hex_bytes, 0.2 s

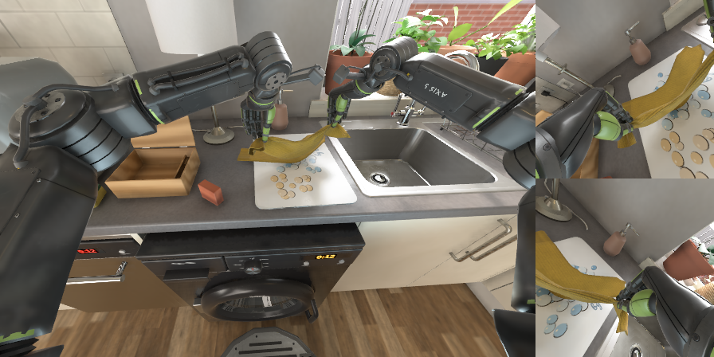R 207 251 548, -2 100 8, -29 -9 95, 0, tips 14 39 126, 22 49 125, 2 47 125, -13 47 122, -28 49 110. L -11 248 458, -1 100 3, 22 4 -97, 0, tips 15 -35 126, 21 -50 125, 4 -51 126, -12 -47 122, -27 -49 109. Base. Head -3 42. Camera 386, 0 67 74, 100 0 0

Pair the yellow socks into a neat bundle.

8048978EB7E67F87E8FFF80080080080080080080080080080080080080080080080076F8EC800800800FFF800800800800800800800800800800800800800800800800800800800800
